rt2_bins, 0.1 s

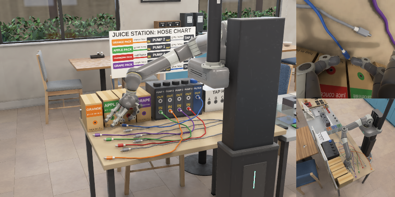R 563 376 840, 17 16 -97, -43 90 7, 27, tips 0 -26 158, 30 125 157, 0 24 160, -30 125 157. Base. Camera -1181 764 1508, 92 -28 -29, -30 -96 -2

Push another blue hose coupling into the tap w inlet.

0 128 128 120 129 128 127 210 128 128 128 128 128 128 128 128 128 128 128 128 128 128 128
